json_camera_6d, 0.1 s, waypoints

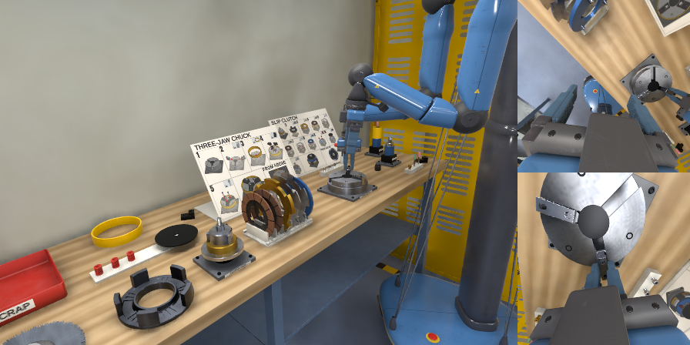R 388 -25 1390, 7 94 33, -94 -5 33, 16. L 303 -89 1072, -4 93 37, 19 -36 91, 94. Base. Camera 533, -7 -94 -33
{"right": {"position": [0.388, -0.025, 1.390], "rotation": [-0.325, 0.333, -0.885, -0.943, -0.049, 0.328], "gripper": 0.016}, "left": {"position": [0.303, -0.089, 1.072], "rotation": [-0.981, -0.108, 0.158, 0.187, -0.360, 0.914], "gripper": 0.094}, "base": [0.000, 0.000, 0.000]}

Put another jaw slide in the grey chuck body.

{"right": {"position": [0.386, -0.021, 1.379], "rotation": [-0.340, 0.328, -0.882, -0.938, -0.050, 0.343], "gripper": 0.000}, "left": {"position": [0.303, -0.088, 1.071], "rotation": [-0.982, -0.101, 0.161, 0.187, -0.355, 0.916], "gripper": 0.094}, "base": [0.000, 0.000, 0.001]}
